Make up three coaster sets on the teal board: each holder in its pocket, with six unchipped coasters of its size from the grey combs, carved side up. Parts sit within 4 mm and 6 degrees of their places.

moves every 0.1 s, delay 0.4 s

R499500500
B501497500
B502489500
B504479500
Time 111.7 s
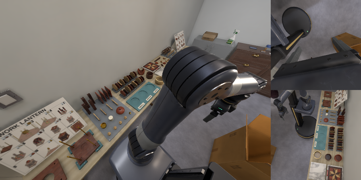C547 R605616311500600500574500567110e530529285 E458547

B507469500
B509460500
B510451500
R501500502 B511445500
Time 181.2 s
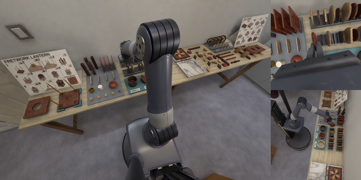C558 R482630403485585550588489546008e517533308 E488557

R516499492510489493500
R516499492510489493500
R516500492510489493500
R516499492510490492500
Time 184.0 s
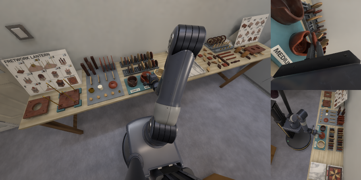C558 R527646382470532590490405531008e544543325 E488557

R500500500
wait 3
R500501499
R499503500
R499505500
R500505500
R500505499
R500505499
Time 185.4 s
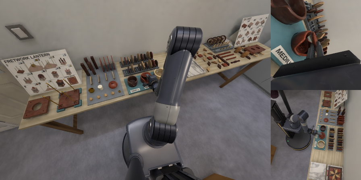C558 R527650382470533590490405531008e544546328 E488557

R501504499
R501504500
R500505500
R500505499
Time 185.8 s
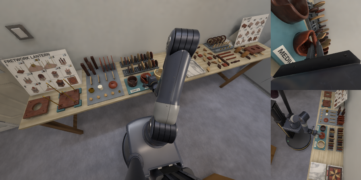C558 R526652382470533590490405531008e544548331 E488557

R500505499
R500505500
R500505500
R500505499
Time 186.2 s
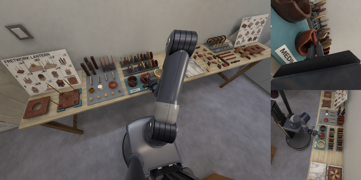C558 R527654382470532590490405531008e545551333 E488557

R501504499
R501505500
R500505500
R500504499
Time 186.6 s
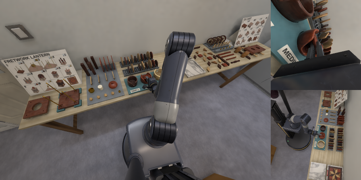C558 R526657382470532590490405531008e545553335 E488557

R500503499
R500503500
R500503500
R500502499
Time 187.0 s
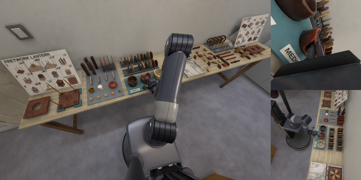C558 R527659382470533590490405531008e546556337 E488557

R500501499
hold
hold
R500500499500500500514
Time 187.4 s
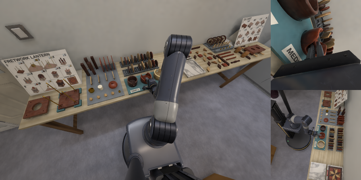C558 R526660382470532590490405530008e546557339 E488557

R500500499500500500508
hold
R500500500
hold
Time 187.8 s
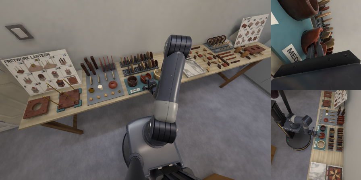C558 R526660382470532590490405530008e546558339 E488557

hold
R502499494
R504499487
R506499482
